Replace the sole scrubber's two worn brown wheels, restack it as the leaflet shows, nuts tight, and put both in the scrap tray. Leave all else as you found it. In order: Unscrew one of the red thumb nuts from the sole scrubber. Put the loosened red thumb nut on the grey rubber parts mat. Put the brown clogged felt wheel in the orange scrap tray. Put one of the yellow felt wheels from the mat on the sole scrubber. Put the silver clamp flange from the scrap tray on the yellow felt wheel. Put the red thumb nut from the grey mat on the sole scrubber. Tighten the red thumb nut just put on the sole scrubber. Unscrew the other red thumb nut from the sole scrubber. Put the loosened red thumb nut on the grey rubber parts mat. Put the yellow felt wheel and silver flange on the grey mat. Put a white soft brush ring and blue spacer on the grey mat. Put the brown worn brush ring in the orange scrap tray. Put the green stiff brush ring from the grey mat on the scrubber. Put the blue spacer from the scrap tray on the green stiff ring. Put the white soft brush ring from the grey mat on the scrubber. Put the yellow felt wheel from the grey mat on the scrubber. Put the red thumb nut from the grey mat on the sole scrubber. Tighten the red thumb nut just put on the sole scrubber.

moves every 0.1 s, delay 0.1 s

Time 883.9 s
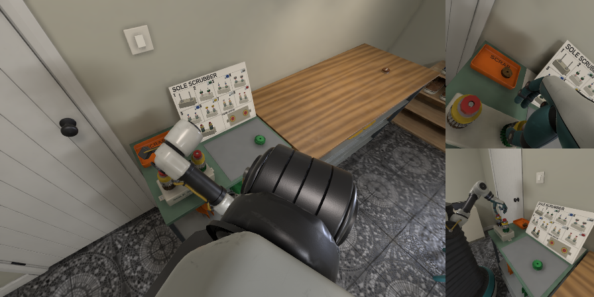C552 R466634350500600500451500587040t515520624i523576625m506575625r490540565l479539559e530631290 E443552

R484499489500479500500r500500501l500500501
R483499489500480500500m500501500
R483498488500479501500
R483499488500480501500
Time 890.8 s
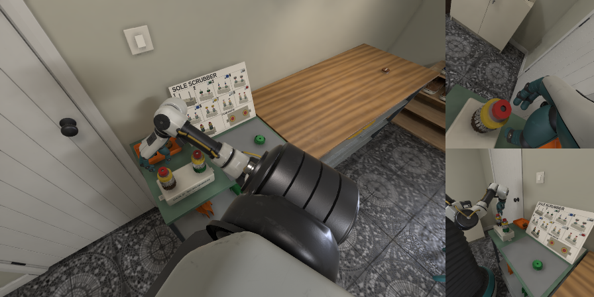C552 R449642347501600499413501451038t516520625i524572626m506572625r490540566l478539560e530619320 E443552

R528498463
R514499450t501500500
R495500460500499499500i501485498m501494499
R474499485i500496499m502492499
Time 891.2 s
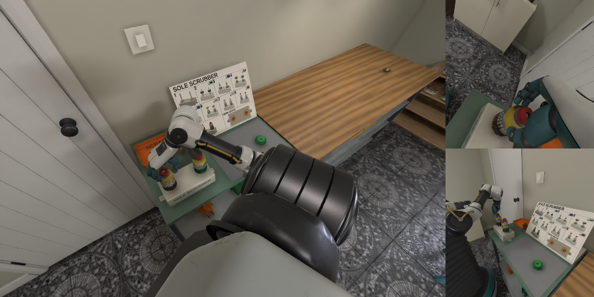C552 R457642333500600500413500451038t515521625i524573626m505576626r490540566l478539560e546617319 E443552

R465499513i500501500m501498500
R469499536
R488499542
R508499537t489506499
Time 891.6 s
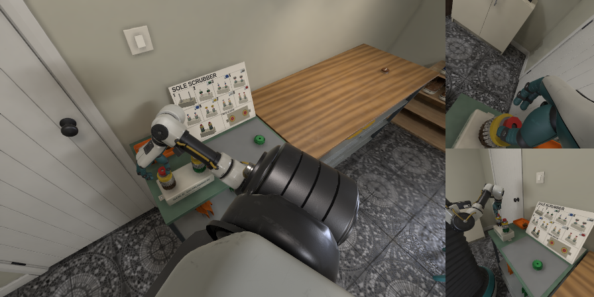C552 R447642341501600500413501451046t528511625i524572625m506572625r490540566l478539560e528623315 E443552

R525500512t492508499
R534499484t497502499
R527497462t498500500
R513498451i501491499
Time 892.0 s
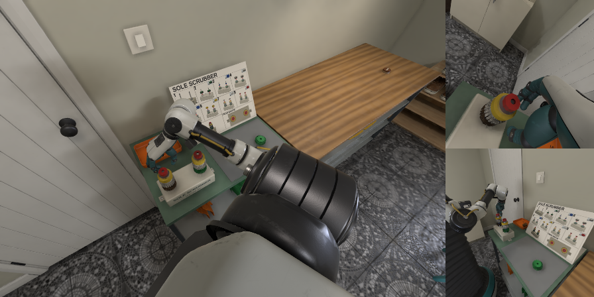C552 R456642342500600500413500451042t514522624i522585626m506573626r490540566l478539560e541616321 E443552

R494498462i501487499
R473497487i500497499m501494498
R464498514i501500500m500499500
R469499535i500501500
